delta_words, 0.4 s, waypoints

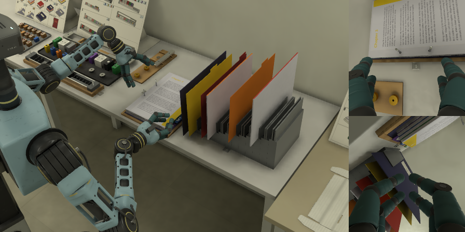R -103 1113 1203, 66 11 74, -61 -50 62, 6, tips 18 -11 131, 19 11 131, -19 11 131, -19 -11 131. L -221 1116 1510, 53 84 -15, -60 24 -76, 112, tips 19 66 131, 19 -66 131, -19 -66 131, -19 66 131. Base. Camera 1211, -5 67 74, 100 7 0

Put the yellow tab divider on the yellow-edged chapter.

R right 60 up 25 near 38 tipnear 14 ccw 5 tipright 27 open 1t500500500i500500500m500500500r500499500 L right 0 tipaway 0m500500500 B500500500
